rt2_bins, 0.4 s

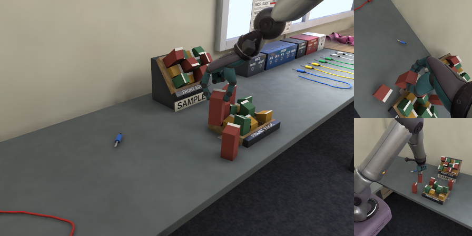R 587 6 170, 0 0 -100, 91 41 0, 33, tips 15 23 124, 23 71 125, 7 71 125, -10 41 58, -21 40 52. Base. Camera 96 614 502, 65 -60 -46, -67 -74 0

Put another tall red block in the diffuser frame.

0 110 56 148 119 111 84 207 128 128 128 128 128 128 128 128 128 128 130 127 128 129 127 128 128 128
